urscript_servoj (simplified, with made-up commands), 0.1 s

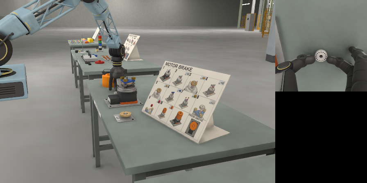R joints -18 56 16 88 -19 39 -40, 713 374 14, 0 3 -100, 13 99 3, 31, tips 0 -29 158, 30 96 175, 0 26 161, -30 100 174. Torso joints 530. Base. Camera 186 -1097 472, 40 87 -28, 91 -42 0
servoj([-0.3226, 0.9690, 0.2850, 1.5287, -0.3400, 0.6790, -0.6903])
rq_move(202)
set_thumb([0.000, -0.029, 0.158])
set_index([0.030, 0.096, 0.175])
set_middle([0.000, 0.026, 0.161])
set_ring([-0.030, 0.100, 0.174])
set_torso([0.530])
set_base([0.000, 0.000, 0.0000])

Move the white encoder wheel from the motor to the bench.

servoj([-0.3413, 0.9750, 0.2691, 1.5172, -0.3481, 0.6976, -0.6763])
rq_move(199)
set_thumb([0.000, -0.030, 0.158])
set_index([0.030, 0.096, 0.176])
set_middle([0.000, 0.027, 0.161])
set_ring([-0.030, 0.100, 0.176])
set_base([0.000, 0.000, 0.0004])
